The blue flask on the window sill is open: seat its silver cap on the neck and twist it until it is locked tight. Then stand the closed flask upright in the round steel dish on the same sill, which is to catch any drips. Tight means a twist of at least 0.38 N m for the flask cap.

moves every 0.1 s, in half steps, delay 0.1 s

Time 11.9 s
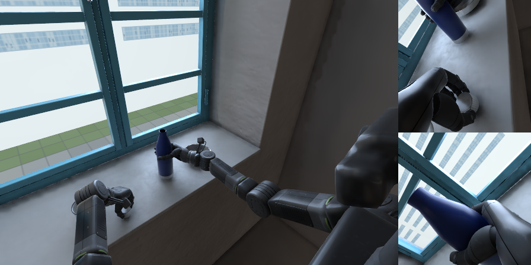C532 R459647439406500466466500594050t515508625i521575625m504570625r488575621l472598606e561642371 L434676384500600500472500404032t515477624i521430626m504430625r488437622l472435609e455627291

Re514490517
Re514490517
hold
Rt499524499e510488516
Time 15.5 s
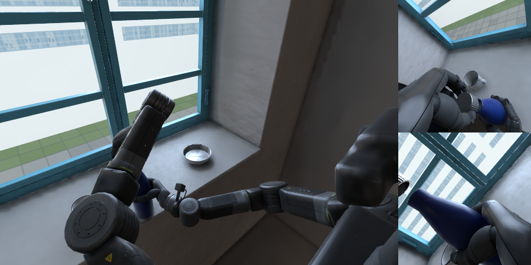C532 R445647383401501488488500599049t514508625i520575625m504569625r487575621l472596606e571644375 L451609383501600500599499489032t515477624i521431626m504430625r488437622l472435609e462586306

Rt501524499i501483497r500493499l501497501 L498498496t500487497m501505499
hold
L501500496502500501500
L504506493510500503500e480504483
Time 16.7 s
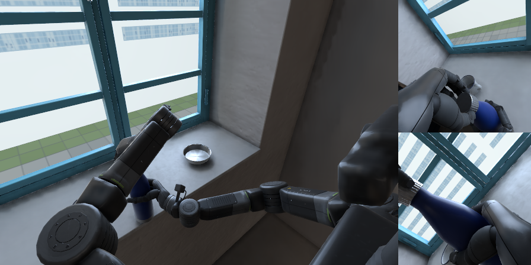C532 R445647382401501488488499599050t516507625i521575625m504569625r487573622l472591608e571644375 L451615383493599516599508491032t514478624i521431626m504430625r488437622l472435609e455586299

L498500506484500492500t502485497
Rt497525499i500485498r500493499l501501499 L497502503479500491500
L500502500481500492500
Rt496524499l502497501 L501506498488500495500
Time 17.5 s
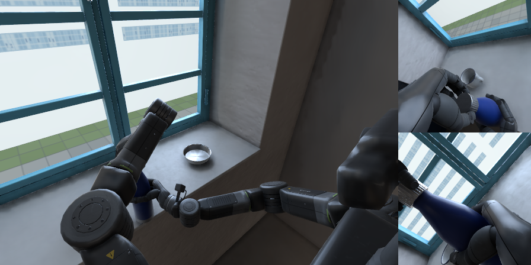C532 R445647382401501488488500599050t515507625i521575625m504569625r487573622l473589609e571645375 L451616383500600500600500490032t514478624i521432625m504431625r488437622l472435609e461584304

hold
R501500498500492500500 L501504498500522500500
R500498497500482500500 L501504498500546500500
R499498494500472500500 L500506497500566500500
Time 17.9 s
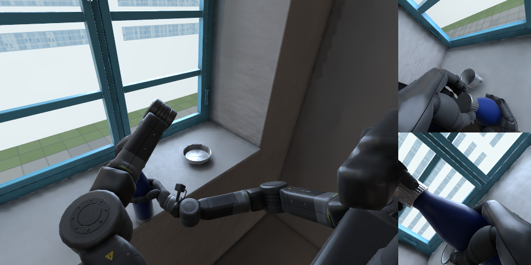C532 R445647382401501486486500599050t515507625i521575625m505569625r487573622l473590608e572644376 L451616384500600500599500485032t515478624i521432625m504431625r488437622l472435609e459584303

R499498494500464500500 L500506497500580500500
R501498493500462500500 L500506497500586500500e449516442
R502498491500462500500 L499506494501588498500
R502496491500462500500 L499506494501588498500
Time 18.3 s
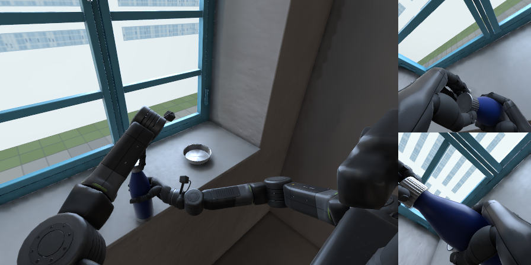C532 R445647381407501463463500593050t514507625i521575625m505569625r487573622l473590608e576642379 L451616384500600500577500436032t517479624i521432625m504432625r488437622l472435609e449587293

R502498491498462499500 L499506494500588500500
R505498494498462499500e481548451 L499506494500590500500
R505500497498462499500e471534457 L499506494500590500500
R505500497500462497500 L498506496501588498500t498485497m500502499
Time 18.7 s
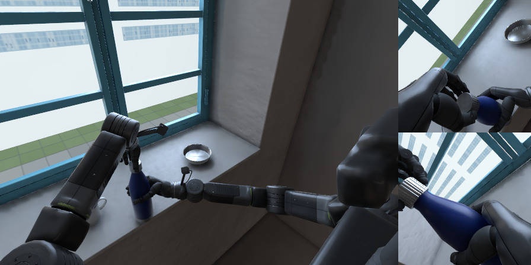C532 R446647379421501439439500579050t514507625i521575625m505569625r487573622l472590608e575649372 L452616383500600500523500403032t518479624i521432625m504432625r488437622l472435609e444591285

R505500497501462498500l498497501 L498506496500588500500
R507500498500462500500 L500506497500590500500
R507500498498464499500 L500506497500586500500
R507500498498468499500 L498506496500574500500
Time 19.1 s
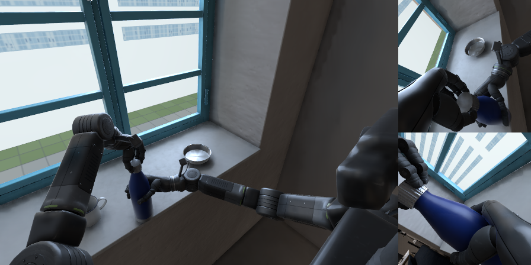C532 R447647378440502420420500560050t514507625i521575625m505569625r487574622l472590608e566647370 L451617383500600500459500409032t518478624i521431626m504431625r488437622l472435609e446594290

R507500498500476500500 L498504496500558500500t497490498i499508498
R505500497500486500500 L498504496500532500500t499497500i500503500m500501500
L498504496499512502500t500501500i500501500m500500499r500499500l500499500
Lt500502500i500499500m500499500r500498500l500498500
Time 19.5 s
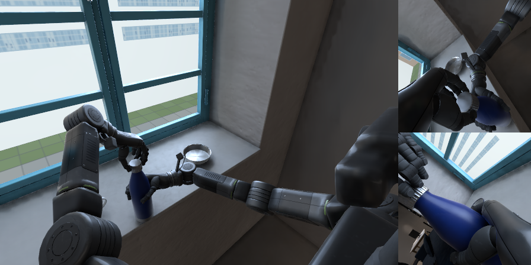C532 R448647378455501410410500545050t514507625i521575625m505569625r487574622l472590608e558641370 L452617383501600500426501433032t518477624i521430626m504430625r488437622l472435609e454590300

Lt500502500m500498500r500497500l500497500
Lt500503500i500499500m500498501r500497500l500497500
Lt500505500i500495499m500495500r500493500l500493500
Lt498505500i500494499m500494500r500489500l500489500
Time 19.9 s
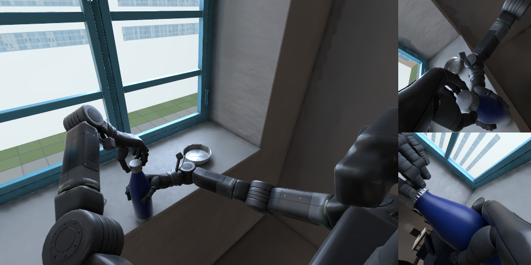C532 R448647377456501410410500544050t514507625i521575625m505569625r487574622l472590608e558641370 L451617383501600500425500434038t518480625i521426626m504428625r488434622l472432609e455590300

Li499495499r500490500l501490500
Rt499524499i500485498m500493498l500498501 L504498495t498501500i500499500
L503498497502496501500l500498500
R501500498501510498500 L503498497500478500500
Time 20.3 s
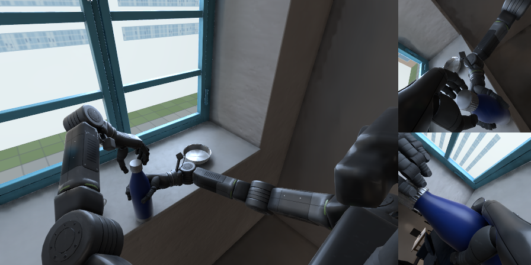C532 R448647378456501410410500544050t514507625i521575625m505569625r487574622l472591608e558641370 L451618383500600500425500434048t516484625i521421625m504422625r488422622l473420609e455590300

R501500498501520498500 L503498497500456500500i500501500e462516458
R500500500498530499500e545534499 L503496497500436500500
R499500502498536499500 L504496498500422500500
R500500503500538500500 L503500500500414500500
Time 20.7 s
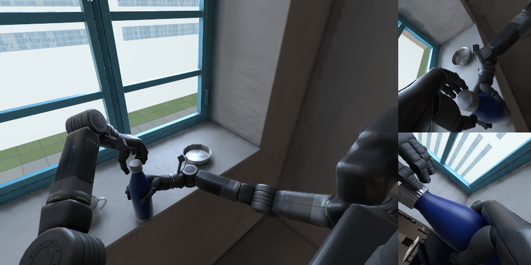C532 R448647378445501416416500555050t514506625i521574625m505569625r488573622l472592608e564645370 L451617383500600500448500415047t516484625i521422625m504422625r488422622l472420609e448593292

R502500504501538498500 L503496500503412500500
R502500504500538497500e523510504 L504496501501412498500e490480481
R500498503498538499500e532488527 L503496503500414500500
R500496503499538502500e525454557 L502496501500414500500
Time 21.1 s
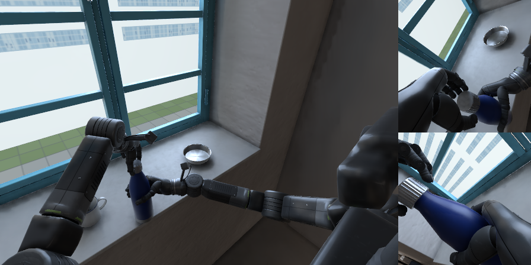C532 R446647379425502434434500575050t514506625i521574625m505569625r488573622l472591608e573651370 L451617383500600500508500400047t516484625i521422625m504422625r488422622l472420609e443592284

R503496503500536503500t499525499i500486498l500498501e510430566 L503500500500416500500
R502496507501538498500 L504494501500414500500
R502498504500538500500 L503496500500414500500
R502498501498538499500m500494498r500493498l501501500 L501496498500412500500
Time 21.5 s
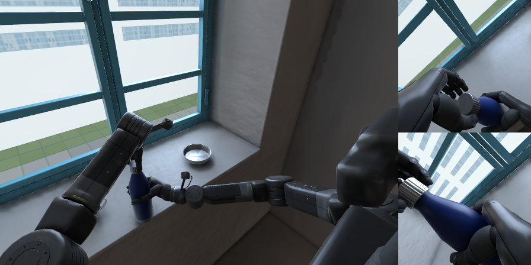C532 R446647380410501456456500590050t515506625i521574625m504568625r487573622l471594608e576640380 L451617383500600500565500424047t515484625i521422625m504422625r488422622l472420609e446587289

R501498498500538497500 L503496497498412499500e555480559
R500498500500532497500 L503498497498424499500
R500498500500524500500 L501496498499442502500
R500498500500516500500 L501498498499464502500
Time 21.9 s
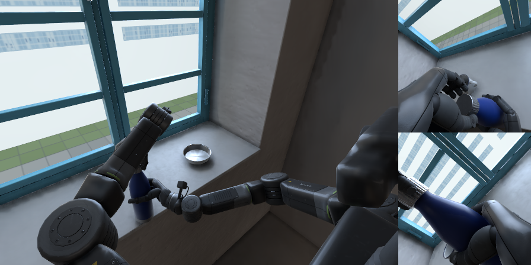C532 R445647382402502481481500598050t515506625i521574625m504568626r487573622l472595607e572639379 L451617383501600501597499475047t515485625i521422625m504422625r488422622l472420609e456584301

hold
hold
hold
hold
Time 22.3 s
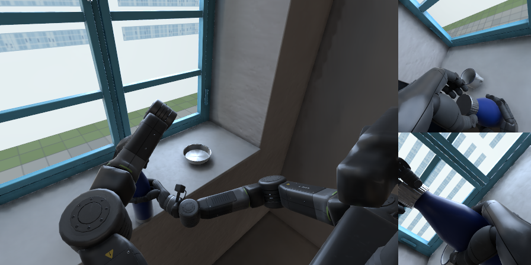C532 R445647382401501488488500599050t515506625i521574625m504568626r487573622l472595607e570641377 L451617383500600500600500491047t515485625i521422625m504422625r488422622l472420609e460583304

hold
hold
L503500500
hold
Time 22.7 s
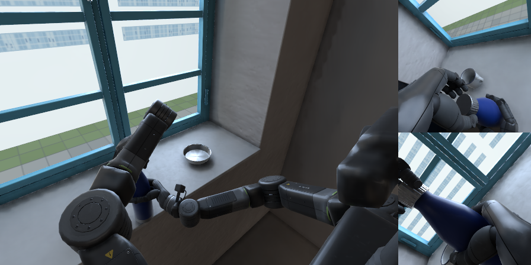C532 R445647382401501488488500599050t515506625i521574625m504568626r487573622l472595607e570641377 L451617383500600500600500491047t515485625i521422625m504422625r488422622l472420609e460583304

hold
hold
Rt497524499l501499500 L504500493t500495500i500505500m500505500r500505500l500505500
L506504490
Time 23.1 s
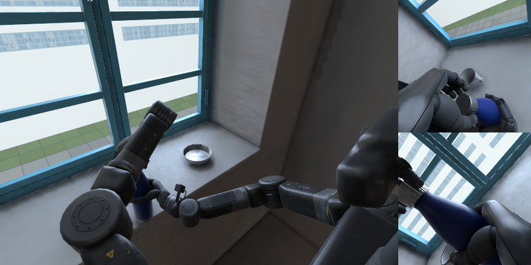C532 R445647382401501488488500599050t515506625i521574625m504568626r487573622l472595607e570641377 L451617384500600500600500490047t515484625i521422625m504422625r488422622l472420609e461583304

Lt500495500i500505500m500505500r500505500l500505500
Rt497525499i500487498m500495498l501498501 L501500496t500495500i500504500m500505500r500505500l500505500
Lt499495500i500504500m500505500r500505500l500505500
Lt499500500i500502500m500505500r500505500l500505500
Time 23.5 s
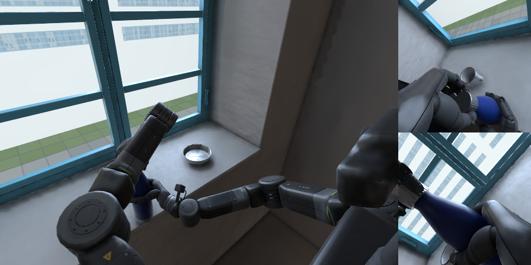C532 R445647382401501488488500599050t515506625i521574625m504568626r487573622l472595607e570641377 L452618383500600500600500490035t516479625i521428625m504430625r488429622l472428609e460584304

Lt500498499i499500500m500501500r500505500l500504500
R501498498498498499500r501493498l501500500 L501498498500504500500t500492498i500503499r500503500
R501498498498490499500 L503498497500522500500t501486497i500505499m500502499
R501498496500482500500e511488515 L500498497500542500500t501484497i500508499m500504499
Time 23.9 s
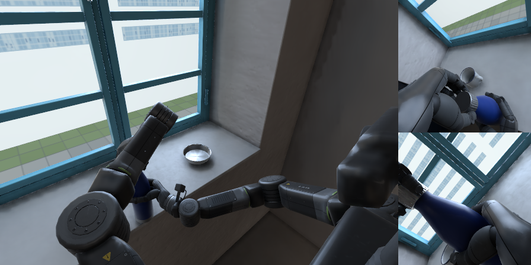C532 R445647382401501487487500599050t514506625i521574625m504569626r488573622l472596607e570640378 L452618383500600500599500488033t515478624i521429625m504430626r488435622l472432609e459584304

R501498496500472500500 L500498497500564500500
R501498493500464500500 L500498497501580498500i499508498m500505498l501501500e448510444
R502496491500462500500 L498498496501588498500t499486497
R502496491500462500500 L501498496501586498500
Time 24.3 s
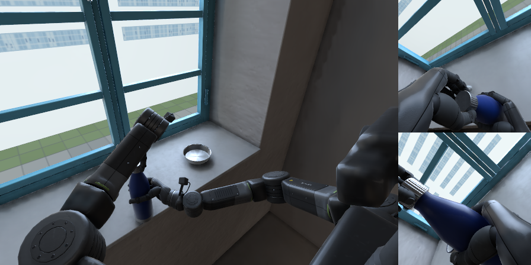C532 R445647381406501467467500594050t514507625i521574625m504569626r488573622l472596606e574638381 L452618383500600500581500442032t516477624i521429625m503431625r488435622l472433609e451586295

R504496493500466500500 L501498496500574500500m501504499
R502494491501472498500 L501498498500564500500
R502496494501474498500 L501498498501560498500
R504498498501472498500e492546457 L501498498501568498500e488514483
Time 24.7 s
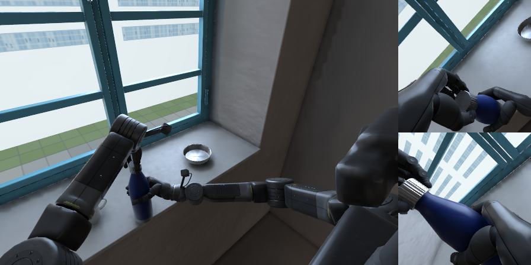C532 R445647379416501446446501584050t514507625i521574625m504569626r488573622l472597606e576643378 L451618382500600499541499409032t516477624i521429625m504431625r488435622l473433609e444589286

R507502498501468498500t500524499l499499501e468546442 L501500498501580498500
R505500497500464500500 L500498500502586501500
R504502495498462499500 L500500500502586501500
R505500497500462500500 L500500500500586500500
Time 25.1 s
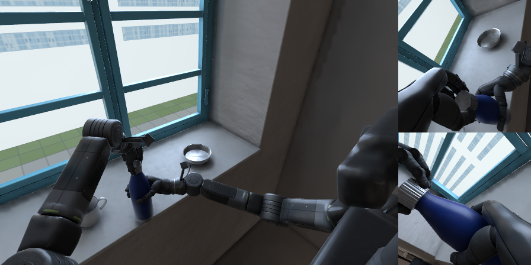C532 R447647378432501427427501568049t514507625i521574625m504569626r488573622l472597606e571652367 L451618382500600500484500401032t516477624i521429625m504431625r488435622l473433609e443593285

R507500495500462500500 L502500501500586500500
R507500495500468500500 L501500498500576500500
R505500494498474499500t499524499r500493498l500498501 L503498497500560500500t498489498i500507499m500504499
R505498494498484499500 L503498497500536500500t499496500i500503500m500501500
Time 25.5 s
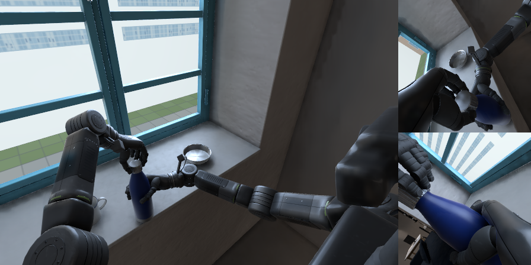C532 R448647378452501412412500548049t515507625i521575625m504569626r488573622l472597606e561645368 L451619383500600500432501426032t517476624i521429625m504431625r488435622l473433609e450593294

Lt500501500i499500500m500499500
Lt500501500i500499500r500498500l500498500
Lt499502500i500498500m500498500r500497500l500497500
L501498496t499502500i500498500m500497500r500497500l500497500
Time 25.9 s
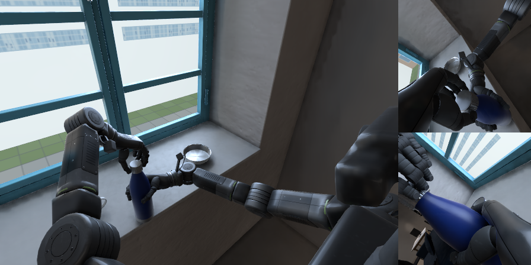C532 R449647377456501410410500544049t515507625i521575625m504569626r487573622l472597606e558642369 L451619383501600501425501434035t517478625i521427626m504430625r488434622l473432609e454591299

Lt499506500i500495500m500494500r500494500l500494500
Li500495500m500494500r500490500l500489500
Lt499504500
Li500500499
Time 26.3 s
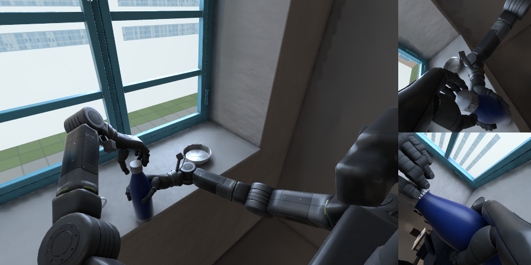C532 R449647377456501410410500544049t515507625i521575625m504569626r487573622l472596606e558642369 L451619383500600500425501434046t516484625i521421626m504423626r488425622l473423609e454591299

L503498497500498500500i500501500
R500500497500508500500 L503498497500480500500
R498500499500518500500e530526499 L501498496500458500500
R498500499500528497500l499498501 L499498494500436500500e455516447
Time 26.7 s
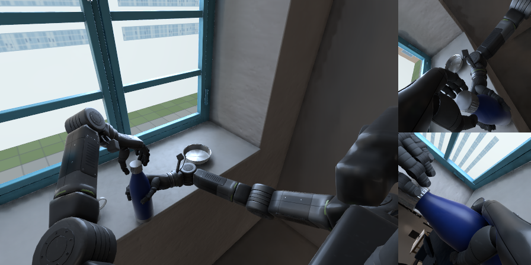C532 R448647377453501412412500547049t515507625i521575625m504569626r487573622l472596606e559643368 L451619383500600500432500426048t516485625i521422625m504422626r488422622l473420609e452592297

R499500502500534497500 L501498496500422500500
R500500503500538500500 L504496498500416500500
R501500506500540500500 L506500499500412500500e479488466
R501500506498540499500 L504496501500412500500
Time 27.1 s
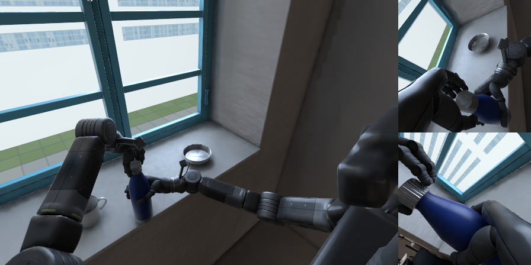C532 R447647377433502426426500567049t515507625i521575625m504569626r487573622l472596607e568650367 L451619382500600500482500402048t516485625i521422626m504422626r488422622l473420609e444594286

R501498506498538499500e535492529 L503496500501414498500
R497492497500530500500 L503496500501428498500
R500494500499524502500e514420577 L503498500500444500500
R505496504499522502500e503424559 L502496501500450500500
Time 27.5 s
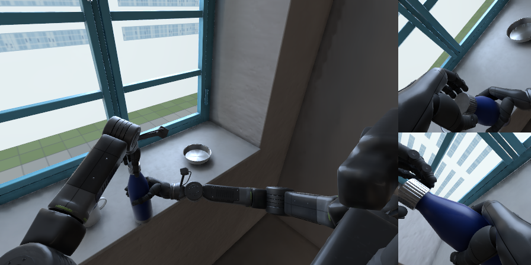C532 R445647378417501444444500583049t514507625i521575625m504569626r487573622l472596607e575648374 L451618382501600500539500408048t516485625i521422626m504422626r488422622l473420609e443590284

R505498507500524500500e492438540 L504496498500448500500
R505498504501530498500e485454524 L505496497500434500500
R502498504501534498500 L504496498500420500500
R500498503501536498500e475494495 L503498500499414502500e549478559
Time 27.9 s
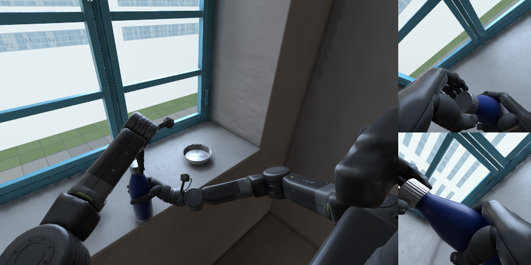C532 R445647380407501462462500593049t514507625i521575625m504569626r487573622l472596607e575635383 L451618382501600501574500433048t516485625i521422626m504422626r488422622l473420609e447586289

R500498503498536499500 L503498500497416500500
R502498501498530499500 L503496500500430500500
R501498498500522500500 L503498497500448500500
R501498498500512500500 L501498496499472502500
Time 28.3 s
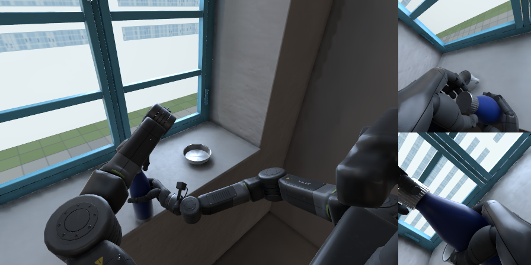C532 R445647382401501485485500599049t514507625i521575625m504569626r487573622l472596607e570635381 L452618383500600501599500483048t516485625i521422626m504422626r488422622l473420609e457583301

Rt500524499i499486498m500494497l500497501
hold
hold
Rl500492503 L501500498t499495500i500504500m500505500r500504500l500504500
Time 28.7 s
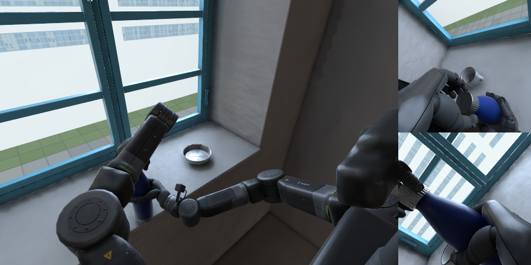C532 R445647382401501488488500599049t514507625i521575625m504569625r487573622l472594607e569636380 L452618383500600500600500491048t516485625i521422626m504422626r488422622l473420609e460583304

L503502500t499494500i500505500m500506500r500505500l500505500
Rl500494502 L503502500t500494500i500505500m500506500r500505500l500505500
Rl500498501 Lt500494500i500506500m500506500r500505500l500505500
Lt500495500i500505500m500506500r500505500l500505500
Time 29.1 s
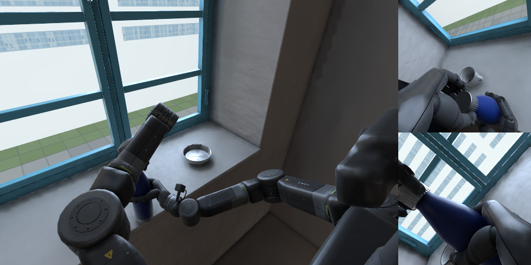C532 R445647383401502488488499599050t516507625i521574625m504568625r487573622l471593608e569636380 L452619383500600500600500491036t515479625i521427626m504429626r488427622l473425609e460583304

Lt500500499i500501500m500506500r500505500l500505500
Lt501491498i500504499m500502499r500506500l500506500
R501498496498498499500 L501498498501504498500t502478494i500511497m500504497
R501498496498492499500 L501498498500520500500t503466488i499517495m501508496
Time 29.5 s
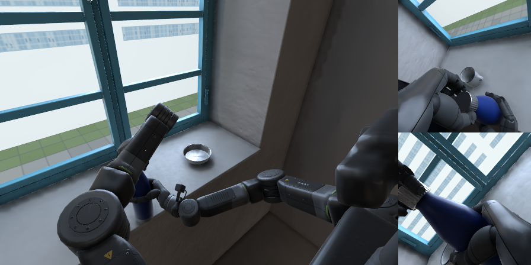C532 R445647383401501488488499599049t515507625i521574625m504568625r487573622l471594608e569636380 L452619383500600500600500490033t515478625i521429626m504431626r488434622l473432609e460583304

R499498494497482500500 L500498497500540500500t503465488i499519495m501509497
R501498493497474500500t498525499l501497501e515488513 L500498497500562500500t503467488m501510497e456502456
R501498493497468500500 L500498497501576498500i499520494
R501498493500464500500 L500498497501580498500
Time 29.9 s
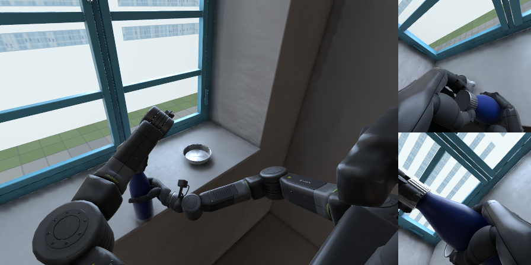C532 R445647382404502474474500597049t515507625i521574625m504568625r487573622l471594607e572635382 L452619383500600500590500457031t515475624i521428626m504430626r488436622l473434609e454584298

R501498493500466500500e516504503 L500500497501578498500
R502498494499472502500 L501498498500564500500
R502498494499478502500e508520491 L501498498500548500500
R502492491499482502500t496525499m500495498l502497501e503524487 L501498498502540501500
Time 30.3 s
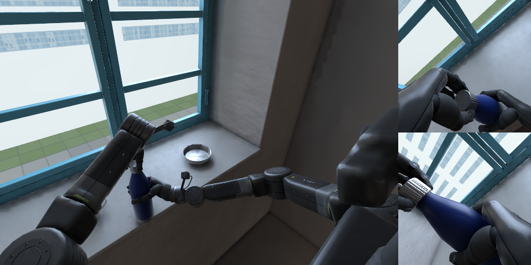C532 R446647380412501453453500588049t516507625i520574625m504568625r487573622l471594608e575635383 L452619383500600499558499418031t515475624i520428626m504430626r488436622l473434609e446587288

R502496491500484500500e501534480 L501498498503540500500
R498500493500486500500e493498499 L501498498501540498500
R500500497500484500500 L500500497500542500500
R501500496500480500500 L503500500500544500500
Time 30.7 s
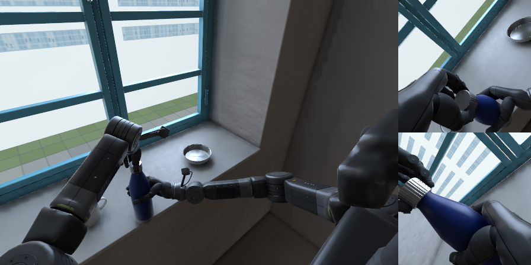C532 R446647379418501443443500582050t515506625i520574625m504568625r487573622l472593608e576639381 L452619383500600500531500405031t515475624i520428626m504430626r488436622l473434609e443589285

R503500497500478500500e470422527 L502500501500548500500
R504500495500472500500 L501500498501562498500
R504500493500468500500t496525499l500498501 L503500497500572500500
R502498494498468499500 L501500498500568500500
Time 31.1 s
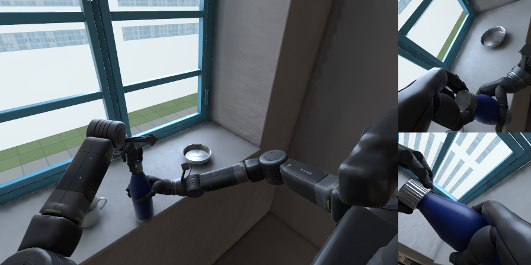C532 R447647379429501430430500571050t515506625i521574625m504568625r487573622l472594608e570622388 L452619383501600500491500400031t515475624i520428626m504430626r488436622l473434609e443592284

R502498494498472499500 L501498498500556500500
R502498491500478500500 L501498498500546500500
R502498491500480500500t496525499i500487498l500498501 L503498497500542500500
R502498491498480499500 L503498497500540500500t499468488i500521494
